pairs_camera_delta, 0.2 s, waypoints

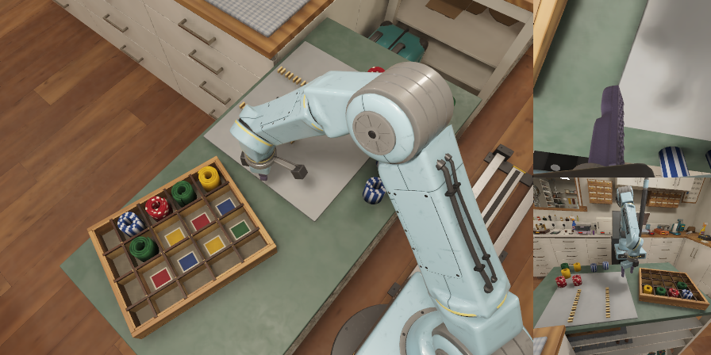R -6 -7 905, 7 44 90, 22 -88 41, 62. Base. Camera 910, -7 -44 -89

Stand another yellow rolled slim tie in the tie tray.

position x=+42 y=-25 z=+10 rotation rx=+0.0 ry=+0.1 rz=+0.0 | base forward=+0 left=+0 turn_left=+0.0
